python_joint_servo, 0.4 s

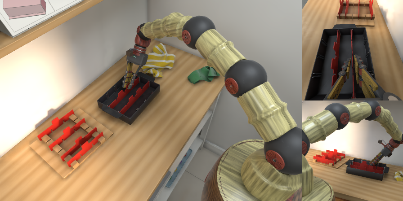R joints 23 65 7 52 32 76 49, 761 -155 62, -3 57 -82, 100 7 1, 13. Torso joints 313. Camera 145 492 927, 39 -54 -74, -80 -60 1
arm.servo_j([0.404, 1.135, 0.116, 0.906, 0.562, 1.322, 0.860])
arm.gripper.move(0.013)
torso.move(0.313)

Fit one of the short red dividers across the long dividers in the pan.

arm.servo_j([0.403, 1.117, 0.117, 0.916, 0.562, 1.326, 0.864])
